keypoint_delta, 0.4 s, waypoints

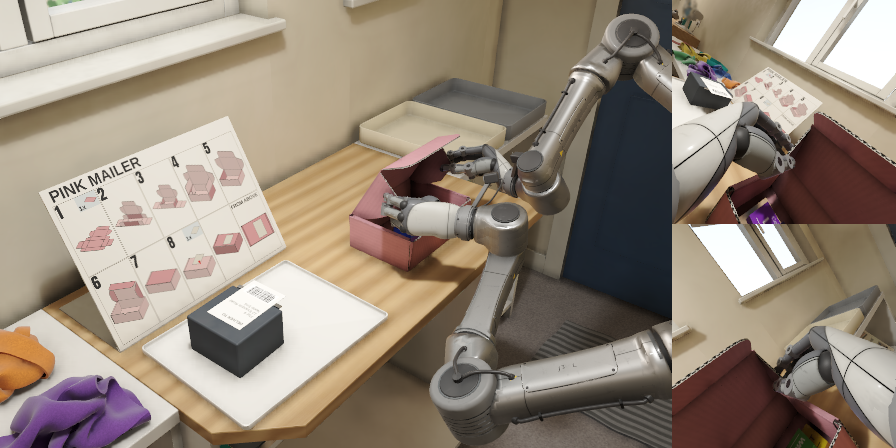R 244 652 1310, -93 26 25, 21 -17 96, 3, tips 17 42 135, 27 63 136, 7 59 135, -11 45 62. L 116 652 1150, -46 26 85, 89 16 43, 3, tips 17 -41 135, 26 -63 137, 6 -58 135, -11 -45 62. Base. Camera 1591, 0 52 85, 100 0 0

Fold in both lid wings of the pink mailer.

R507526492499490503497491495t501508497i498492498m500498499r500499500 L508528494497490501505491505t500492498i499508498m500501498r500500500 B500500500
